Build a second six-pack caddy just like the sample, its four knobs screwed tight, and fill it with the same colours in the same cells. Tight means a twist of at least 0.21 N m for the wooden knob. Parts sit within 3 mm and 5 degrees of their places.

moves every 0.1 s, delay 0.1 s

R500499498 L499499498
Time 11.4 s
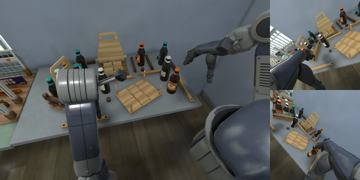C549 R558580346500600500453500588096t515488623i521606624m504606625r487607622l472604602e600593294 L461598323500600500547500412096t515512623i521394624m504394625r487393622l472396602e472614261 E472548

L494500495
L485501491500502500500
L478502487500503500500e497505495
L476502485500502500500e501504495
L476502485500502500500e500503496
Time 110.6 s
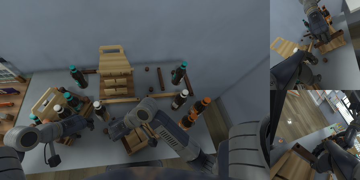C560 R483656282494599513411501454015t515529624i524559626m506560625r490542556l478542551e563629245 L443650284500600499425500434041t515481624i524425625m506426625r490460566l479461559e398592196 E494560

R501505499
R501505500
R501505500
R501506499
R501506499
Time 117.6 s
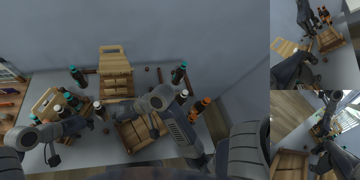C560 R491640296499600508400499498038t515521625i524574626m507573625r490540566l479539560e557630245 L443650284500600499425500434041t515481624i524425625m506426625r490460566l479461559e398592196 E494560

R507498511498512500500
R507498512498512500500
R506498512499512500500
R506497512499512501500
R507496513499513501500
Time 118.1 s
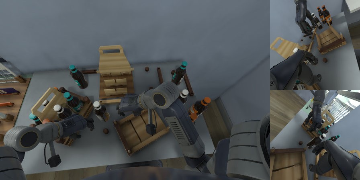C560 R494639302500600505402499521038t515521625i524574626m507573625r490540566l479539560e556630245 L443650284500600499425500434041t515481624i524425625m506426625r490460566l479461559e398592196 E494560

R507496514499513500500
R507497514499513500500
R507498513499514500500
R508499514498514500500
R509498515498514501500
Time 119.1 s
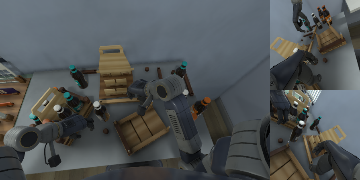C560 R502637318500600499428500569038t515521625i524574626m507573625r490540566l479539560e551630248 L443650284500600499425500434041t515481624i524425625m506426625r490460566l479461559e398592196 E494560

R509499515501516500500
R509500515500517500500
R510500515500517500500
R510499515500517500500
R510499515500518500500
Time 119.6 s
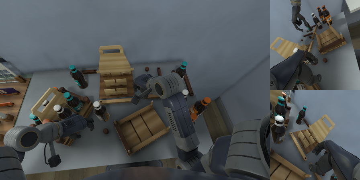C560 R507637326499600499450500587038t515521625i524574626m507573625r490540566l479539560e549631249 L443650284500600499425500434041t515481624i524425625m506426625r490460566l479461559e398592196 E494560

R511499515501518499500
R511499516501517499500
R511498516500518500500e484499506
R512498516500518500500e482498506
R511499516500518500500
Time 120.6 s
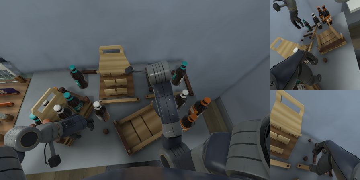C560 R518636345500600500517500599038t515521625i524574626m507573625r490540566l479539560e534629257 L443650284500600499425500434041t515481624i524425625m506426625r490460566l479461559e398592196 E494560

R510501515501517500500
R510501515501517500500
R511502514500517500500
R511504512500517500500
R510505511500517500500
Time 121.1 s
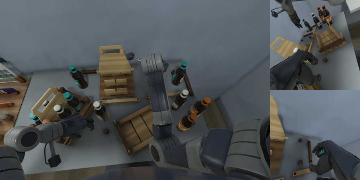C560 R524637353500600500548500588038t515521625i524574626m507573625r490540566l479539560e525625264 L443650284500600499425500434041t515481624i524425625m506426625r490460566l479461559e398592196 E494560

R510505511500517500500
R510505510501516500500
R510504510501516500500
R509504510500516500500e487490513
R509504509500515500500e487490513
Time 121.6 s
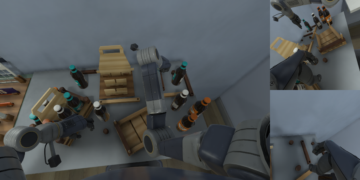C560 R529640360499600500573500568038t515521625i524574626m507573625r490540566l479539560e520621270 L443650283500600499425500434041t515481624i524425625m506426625r490460566l479461559e398592196 E494560

R509504509500514500500
R509504509500515500500
R509505509500515499500
R509505508500514499500
R509504508500513500500
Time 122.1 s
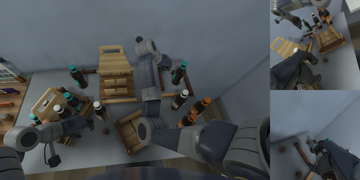C560 R533643365500600500590500544038t515521625i524574626m507573625r490540566l479539560e515616278 L443650283500600499425500434041t515481624i524425625m506426625r490460566l479461559e398592196 E494560

R509503508501513500500
R508503508501513500500
R508504508500512500500
R507506508500512500500
R507508507500512500500
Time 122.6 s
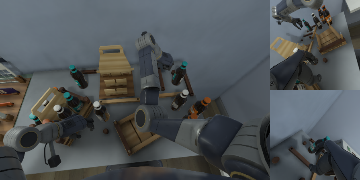C560 R538645371500600500598500519038t515521625i524574626m507573625r490540566l479539560e513609289 L443650283500600499425500434041t515481624i524425625m506426625r490460566l479461559e398592196 E494560

R507512505500508500500
R506516504500504501500
R505520503500502501500
R504522503
R504524503
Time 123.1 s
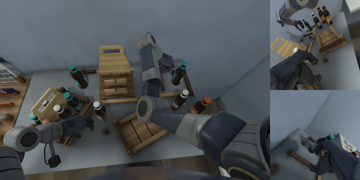C560 R541654374500600500600500508038t515521625i524574626m507573625r490540566l479539560e516608293 L443650283500600499425500434041t515481624i524425625m506426625r490460566l479461559e398592196 E494560

R504524503501500500500
R503524502
R502523502
R502514501
hold
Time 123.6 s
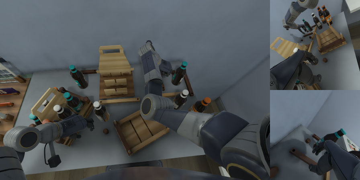C560 R542667375500600500600500508038t515521625i524574626m507573625r490540566l479539560e519608294 L443650283500600499425500434041t515481624i524425625m506426625r490460566l479461559e398592196 E494560

hold
hold
hold
R501500499
R501502499
R501504499
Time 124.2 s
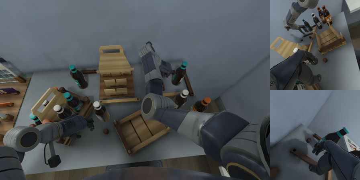C560 R542668376500600500600500508038t515521625i524574626m507573625r490540566l479539560e519608294 L443650283500600499425500434041t515481624i524425625m506426625r490460566l479461559e398592196 E494560

R501505499
R502505499
R502506499
R502506499
R502505499
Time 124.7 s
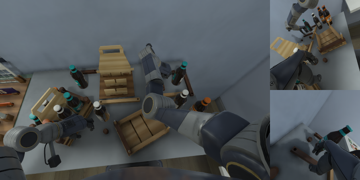C560 R542671376500600500600500508038t515521625i524574626m507573625r490540566l479539560e520608295 L443650283500600499425500434041t515481624i524425625m506426625r490460566l479461559e398592196 E494560

R501505499
R501505499
R501505499
R501505499
R501505499
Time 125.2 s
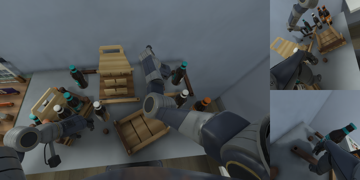C560 R542674375500600500600500508038t515521625i524574626m507573625r490540566l479539560e521609295 L443650283500600499425500434041t515481624i524425625m506426625r490460566l479461559e398592196 E494560

R502504499500500500500
R501505499
R501505499
R501505500
R501505499
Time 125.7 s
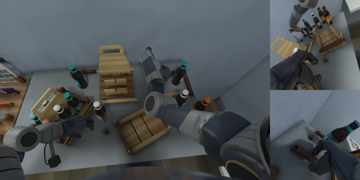C560 R543677375500600500600500508038t515521625i524574626m507573625r490540566l479539560e522608296 L443650283500600499425500434041t515481624i524425625m506426625r490460566l479461559e398592196 E494560

R501504499
hold
hold
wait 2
Rt500506500i500493500m500495500
hold
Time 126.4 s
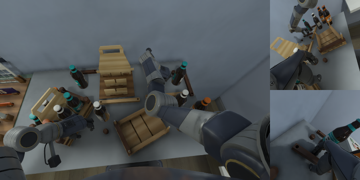C560 R543679376500600500600500508035t515522625i524572626m507572625r490540566l479539560e522608297 L443650283500600499425500434041t515481624i524425625m506426625r490460566l479461559e398592196 E494560

Ri500493499m500495500
Rt500505499i500493499m500495500
Rt500505500i500494500m500495500
Rm500495500
Rt500501500i500495500m500495500
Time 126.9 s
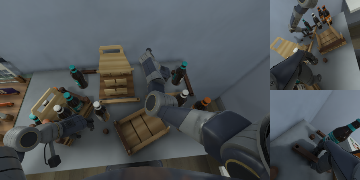C560 R543679376500600500600500508019t515529624i524562626m507564625r490540566l479539560e522608297 L443650283500600499425500434041t515481624i524425625m506426625r490460566l479461559e398592196 E494560

Rt500498500i499500500m500495500
Rm500495500
Rt500504499i499498499m500500499
Rt501511498i500494499m499499499r500500499l500500499
Rt501516496i499492498m499496498r500500497l501500497
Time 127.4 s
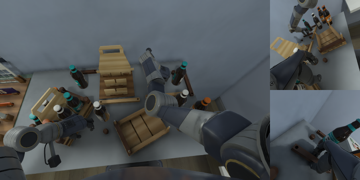C560 R543679375500600500600500508017t515529624i523560625m507561625r490540566l479539560e522608297 L443650283500600499425500434041t515481624i524425625m506426625r490460566l479461559e398592196 E494560

Rt501516495i499492497m499493497
Rt501515496i499491497r500500497l501501497
Ri499491497r500500497l501500498
Rl500500498e497496502
Rr500500497l500500498e492493503
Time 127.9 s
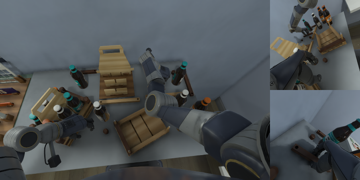C560 R543679375500600500600500508015t515530624i524560625m506560625r490540561l479540556e522608297 L443650283500600499425500434041t515481624i524425625m506426625r490460566l479461559e398592196 E494560

Re490492503
Rr500501497l500501498e489491503
Re490490504
Re490490504
Rt502515496r500501498l500501498e491490504
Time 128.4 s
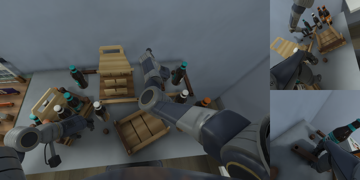C560 R543679376500600500600500508015t515530624i524560625m506560625r490541558l479541553e516603298 L443650283500600499425500434041t515481624i524425625m506426625r490460566l479461559e398592196 E494560

Re492490505
Re493489506
Rm500494498r499501499e493488506
Re494488506
R501497499e494489505
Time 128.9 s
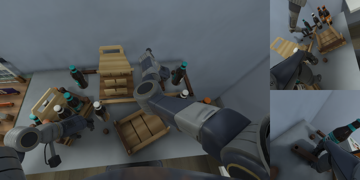C560 R543679376500600500600500508015t515530624i524560625m506560625r490542556l478541551e512598300 L443650283500600499425500434041t515481624i524425625m506426625r490460566l479461559e398592196 E494560

R500489498e491491501
R499481498e488492497
R497478498e487492496
R497478496
R496478494
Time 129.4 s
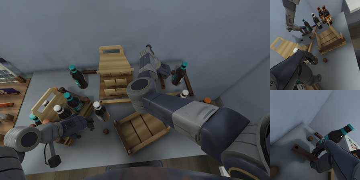C560 R541670375500600500600500508015t515530624i524560625m506561625r490542556l478541551e505592298 L443650283500600499425500434041t515481624i524425625m506426625r490460566l479461559e398592196 E494560

R495479492500499500500
R494480490500498500500
R492479487500498500500
R490477485499498500500e481490484
R490477483499497499500e481489482
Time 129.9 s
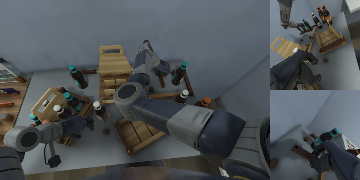C560 R537658369500600500599500511015t515530624i524560625m506561625r490542556l478541551e495588290 L443650283500600499425500434041t515481624i524425625m506426625r490460566l479461559e398592196 E494560

R490476483500497499500t503515495i498491497r500501500
R489476482500497500500
R489477480500497500500
R490480478500497500500
R492486475500496500500e487494473
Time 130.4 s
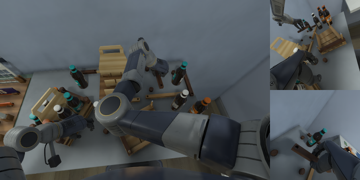C560 R531647360501600500599499516015t515530624i524560625m506560625r490543556l478541551e488585280 L444650283500600499425500434041t515481624i524425625m506426625r490460566l479461559e398592196 E494560

R494492471500494500500e488496469
R497495468500493500500e490500465
R499498466499493500500e493502464
R500499465499493500500e495501463
R500500465500493500500e497501462
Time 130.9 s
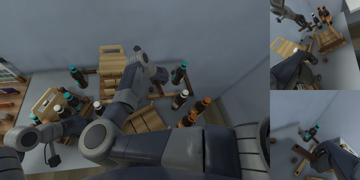C560 R528644344500600500596500528015t515530624i524560625m506560625r490543556l478541551e482584262 L444650283500600499425500434041t515481624i524425625m506426625r490460566l479461559e398592196 E494560

R500500466500493500500e499501462
R500500467500493500500e501500463
R500500469500494500500e503499465
R500501471499494500500e505498467
R501501473499494500500e506498469
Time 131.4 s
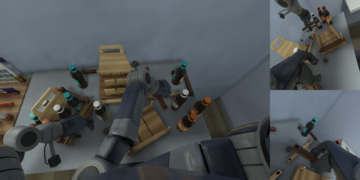C560 R527643326500600501592499540015t515530624i524560625m506560625r490543556l478541551e481584241 L444649284500600499425500434041t515481624i524425625m506426625r490460566l479461559e398592196 E494560

R502502474500495500500e507498470
R504504476500496500500e506497474
R506505479500497500500e503490481
R507508482e499485488
R508510484e497484494
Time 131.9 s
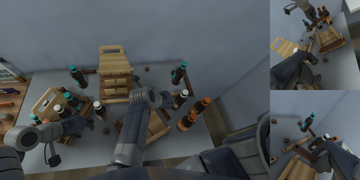C560 R529647313500600500588500547015t515530624i524560625m506560625r490543556l478541551e484580226 L444650284500600499425500434041t515481624i524425625m506426625r490460566l479461559e398592197 E494560

R510511486e496485498
R509510488e496488500
R505506493e497494501
R503501498
hold
